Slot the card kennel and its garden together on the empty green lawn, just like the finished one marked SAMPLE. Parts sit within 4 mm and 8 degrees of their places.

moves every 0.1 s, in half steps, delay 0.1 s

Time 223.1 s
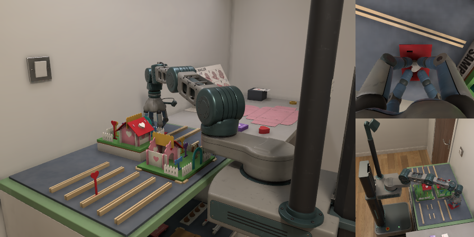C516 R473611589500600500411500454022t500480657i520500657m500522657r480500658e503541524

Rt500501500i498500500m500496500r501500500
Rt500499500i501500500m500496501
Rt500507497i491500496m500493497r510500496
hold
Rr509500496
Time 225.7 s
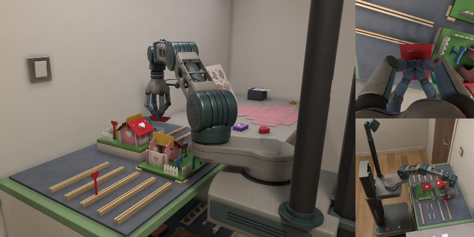C516 R478584569499600501409500458006t500488656i513500655m500513655r488500656e503519504

R505442381498512499500t500517489i473500482m500475483r528500481
R497454375500512498500t500515490i473500481r528500480
R494464373501512496500t500516490i472500480m500481487r529500479
R502510532500498500500t500498504i500500503m500508507r501500502
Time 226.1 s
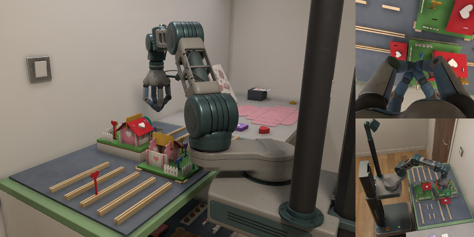C516 R478572541500600502405500467000t500492654i511500655m500505651r489500656e505501473

hold
Rt500500503i498500502m500506506r503500501
Rt500505500i493500499m500500502r507500499
Ri492500499m500496501r507500499
